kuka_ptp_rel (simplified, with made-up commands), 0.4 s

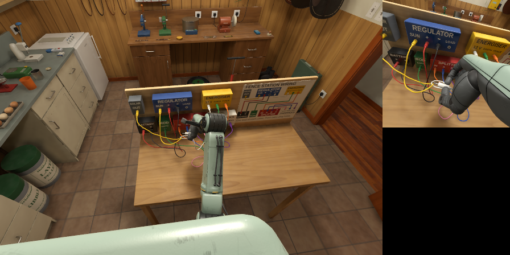R joints -79 23 107 15 -94 19, 96 606 248, -38 4 -92, 26 96 -6, 0, tips 24 41 128, 25 67 131, 8 53 78, -13 51 69. Torso joints 771. Base. Head 83 48. Camera 39 78 890, 8 66 -74, 99 -12 0

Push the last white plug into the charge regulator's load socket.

PTP_REL {A1 -1.24, A2 7.38, A3 -7.81, A4 -7.85, A5 -3.08, A6 10.91}
GRIP(0.1)
SET_thumb({thumb_x 0.8, thumb_y 2.1, thumb_z -1.1})
SET_middle({middle_x 0.0, middle_y 0.9, middle_z 0.4})
SET_ring({ring_x -1.0, ring_y 0.0, ring_z 0.1})
